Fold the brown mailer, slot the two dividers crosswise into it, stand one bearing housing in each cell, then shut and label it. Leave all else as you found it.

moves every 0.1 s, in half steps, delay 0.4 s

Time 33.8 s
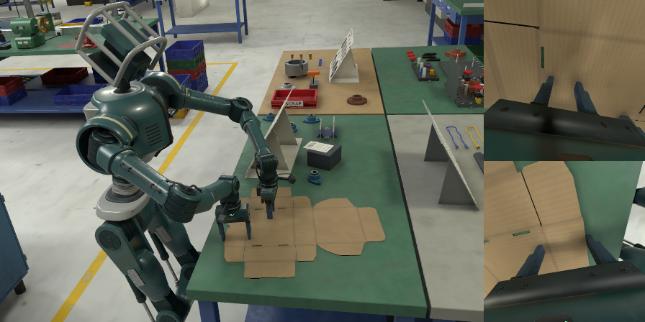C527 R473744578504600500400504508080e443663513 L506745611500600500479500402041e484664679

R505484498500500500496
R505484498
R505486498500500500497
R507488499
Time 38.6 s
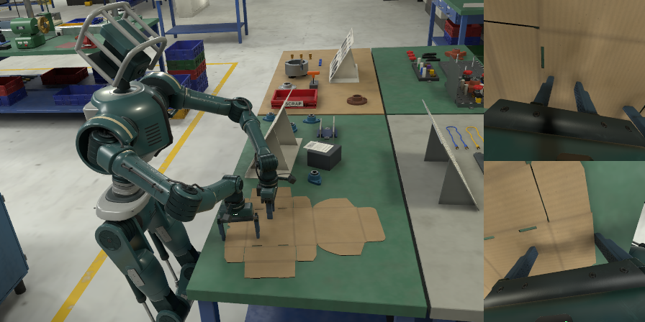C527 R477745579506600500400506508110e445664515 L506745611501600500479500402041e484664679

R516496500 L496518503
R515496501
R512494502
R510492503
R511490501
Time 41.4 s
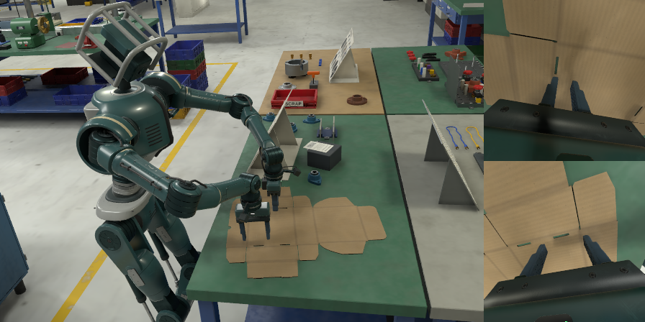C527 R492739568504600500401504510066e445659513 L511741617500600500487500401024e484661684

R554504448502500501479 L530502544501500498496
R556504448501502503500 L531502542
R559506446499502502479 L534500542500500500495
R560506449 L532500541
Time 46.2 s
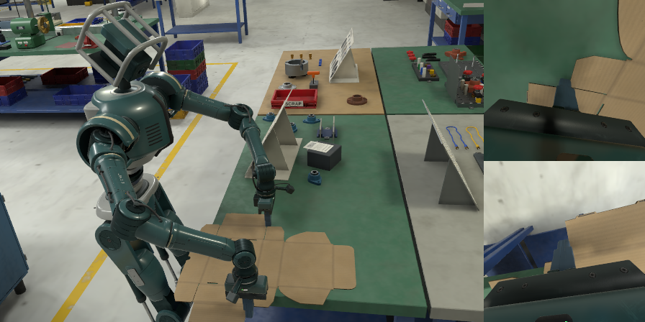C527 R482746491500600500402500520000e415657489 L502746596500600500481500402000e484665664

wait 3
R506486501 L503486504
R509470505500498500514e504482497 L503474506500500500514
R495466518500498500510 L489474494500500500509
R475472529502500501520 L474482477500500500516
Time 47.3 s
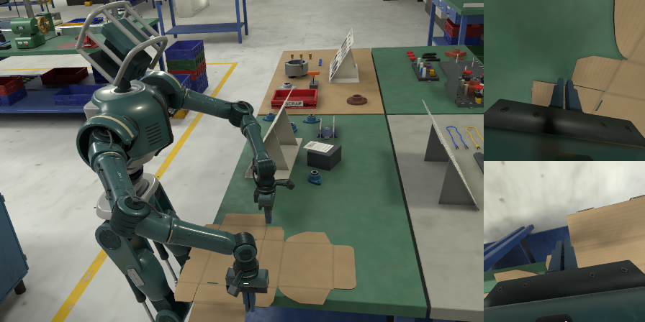C527 R482741492500600500402500519007e414654488 L502741596500600500481500402009e485663666

R448502545498500487500 L461504455
R448504545498500487540 L460504453500500500510
R450502545500500488536 L461504455
R452500546498500487540 L462504456500500500509
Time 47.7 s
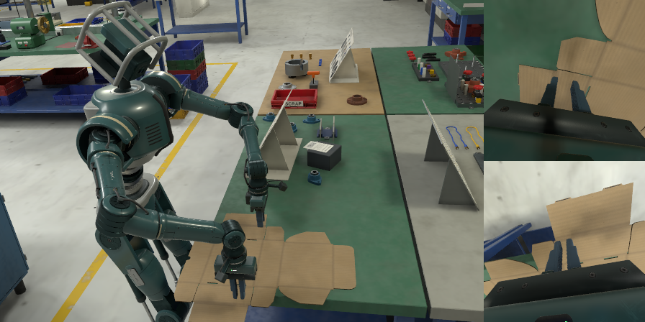C527 R474736500502600500402502519010e406650484 L495738588500600500481500402027e484662660

R453500547498500487500 L461504455
R455502548498500487535 L460504457500500500506
R452502546498500487500 L466506463
R449502543498500487530 L472510471
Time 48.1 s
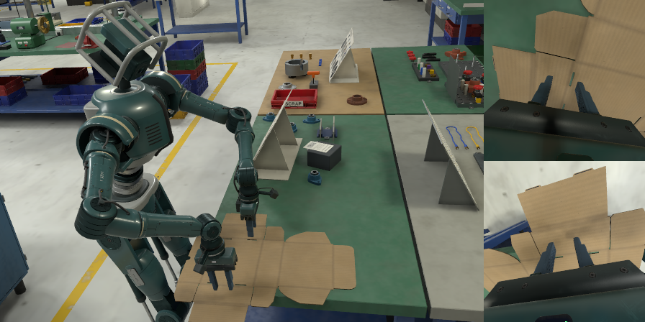C527 R463736510512599498402512519040e395649482 L486739578500600500481500402046e482664651

R447502542497500489500 L484514487
R448502545497500489525 L495516497
R451500544498500487500 L501518503
R457504540500500488500 L501516503
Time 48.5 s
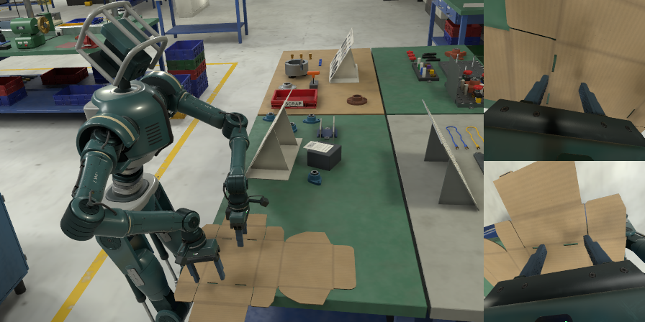C527 R452736521521598496404522518076e388649481 L478740569500600501481501402060e478666642

R478520524499500493500 L502512501
R504536505 L501510498
R515546497e530520503 L501512498
R516544495 L502516501
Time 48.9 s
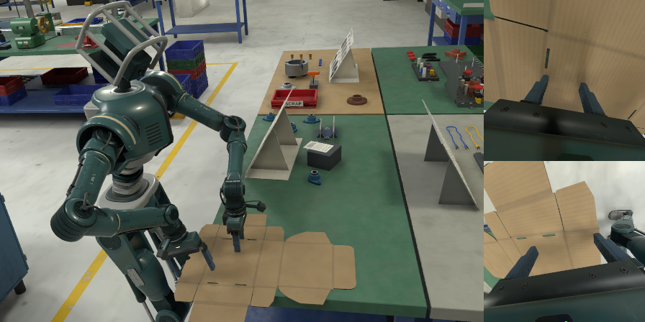C527 R441736530531595494407531518110e383649481 L476744567500600501481501402060e476667640

R511526497
hold
hold
hold
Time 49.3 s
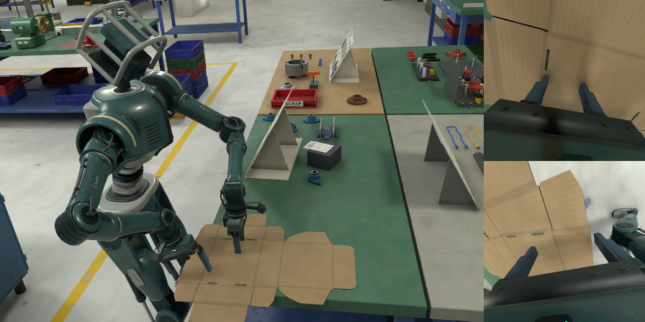C527 R439743533534594493408534518110e386653482 L476745568500600500481500402060e476668639

hold
hold
R504500497
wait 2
R501502498
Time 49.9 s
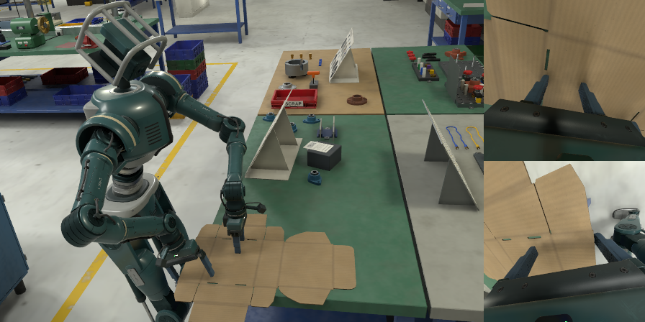C527 R441746533534594493408534518110e388655483 L476745568500600500481500402060e476668639

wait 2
R507500499
R513500498
R511498497501500503500
R508494498
R508490498503500504500
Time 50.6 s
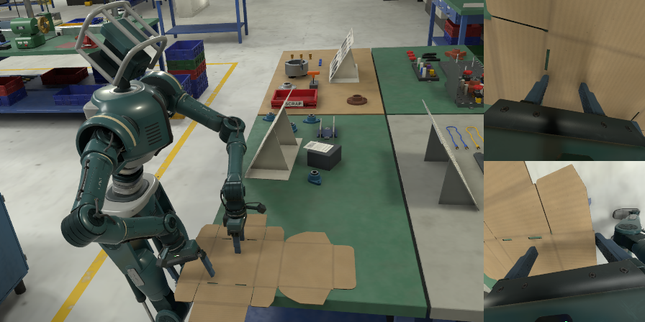C527 R441747533534594493408534518110e388655483 L476745568500600500481500402060e476668639

R507488499502500505500
R509484500501500507500
R511480501501500507500
R512478500503500506500
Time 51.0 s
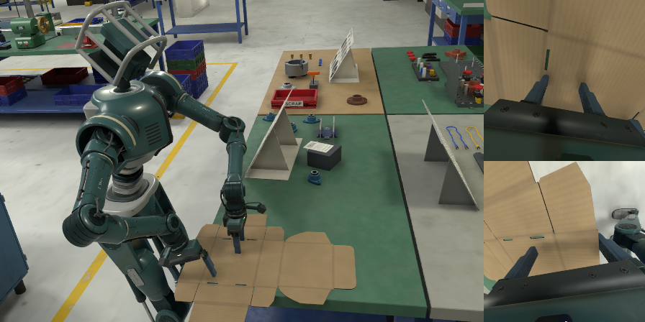C527 R442746532532594494407533518110e389655483 L476745568500600500481500402060e476668639

R511478501503500506495
R512480500502500508500 L499516502
R512482500502502508489
R513484498502502508500
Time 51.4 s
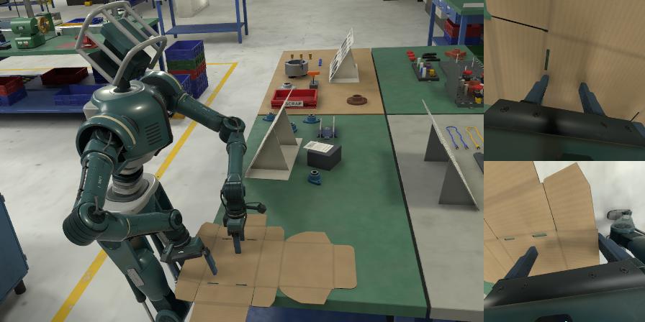C527 R443743532527596494405527518110e390653482 L476745567500600500482500402060e476668639

R514486499502500508500
hold
hold
hold
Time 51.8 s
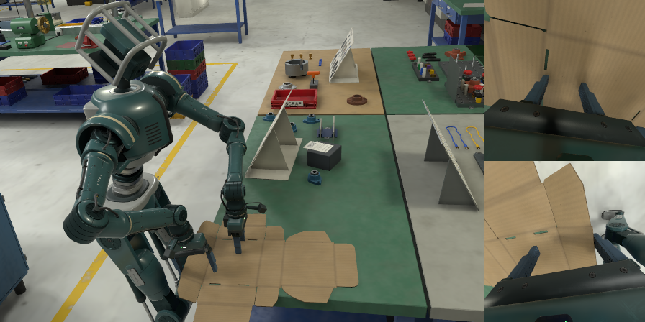C527 R444739532521598496404521518098e391652482 L476745567501600500482500402060e476668639

L498520504
R507498499500500500492 L498522504
R506496497502496501500
R508494493502494501492
R507492492501496503500
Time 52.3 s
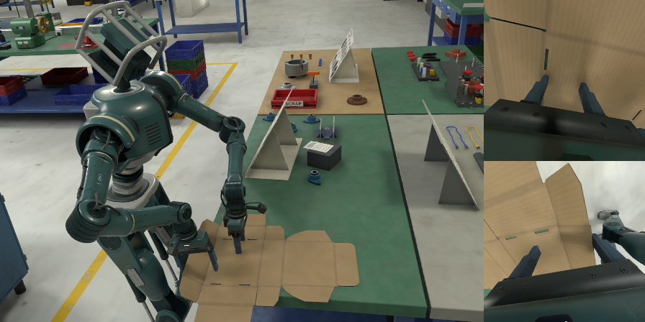C527 R445738532517599497403517518098e392651482 L476745567501600500482500402060e476668639

R507488495500498504492
R509488496500500504500
R511488497501500503492
R511490497502500505500
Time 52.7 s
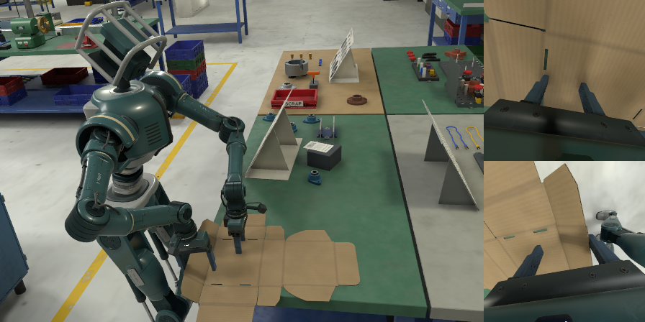C527 R445737531515599498402515515086e391650482 L477745567500600500482500402060e476668639

R513496498501500507492
R513500498501500507500
R514502499501500507492
R513504498502502505500
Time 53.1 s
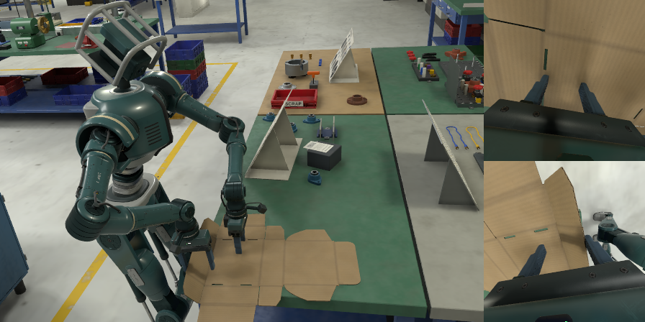C527 R445735531512599498402512514071e392650482 L477745567501600500482500402060e476668639

R513506498500502504492
R511506497500500504500
R509506496502500505492
R509506496
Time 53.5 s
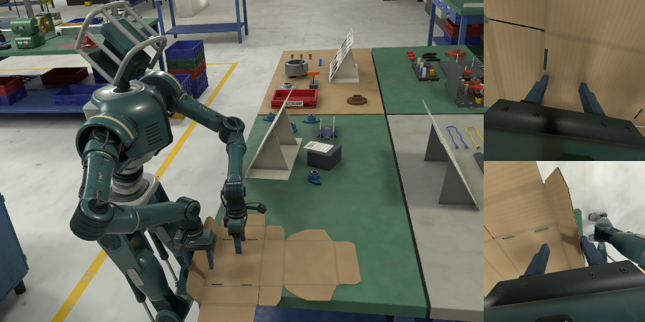C527 R446734531505600499401505514057e395650482 L477745567501600500482500402060e476668639

R512506495499500502492
hold
R506504497500500500492
hold
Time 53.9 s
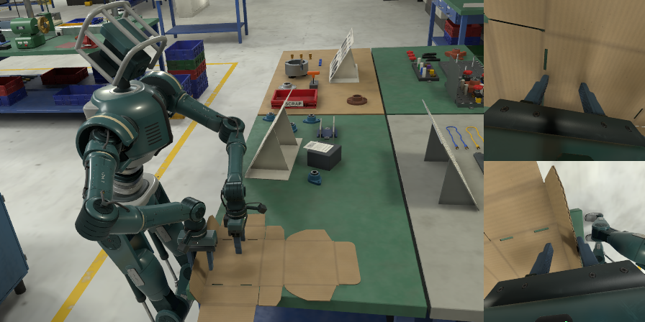C527 R447735531500600500401500514043e397651483 L477745567501600500482500402060e476668639

R504502497501502498492
hold
R504502497498500499492
hold
